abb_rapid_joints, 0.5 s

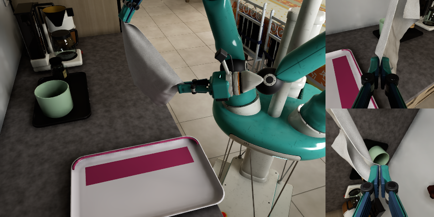R joints -4 4 56 -44 95 96, 423 -444 414, 33 -40 -85, 86 -24 45, 2. L joints -42 32 109 116 29 37, 424 -260 233, 24 -94 -24, -97 -25 0, 2. Torso joints 521. Camera 1006 -13 659, -69 -37 -63, -47 88 -1
T_ROB_R: MoveAbsJ [-4.3,3.9,55.7,-44.0,95.4,95.9], vmax, fine, tool0;
T_ROB_R: g_MoveTo 1.6;
T_ROB_L: MoveAbsJ [-42.1,32.0,108.7,115.5,28.9,37.0], vmax, fine, tool0;
T_ROB_L: g_MoveTo 1.7;
Set_torso [520.9];

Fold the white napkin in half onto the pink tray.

T_ROB_R: MoveAbsJ [12.6,0.3,53.6,-28.1,84.4,69.7], vmax, fine, tool0;
T_ROB_R: g_MoveTo 0.0;
T_ROB_L: MoveAbsJ [-45.8,28.6,94.7,77.5,25.5,80.3], vmax, fine, tool0;
T_ROB_L: g_MoveTo 0.1;
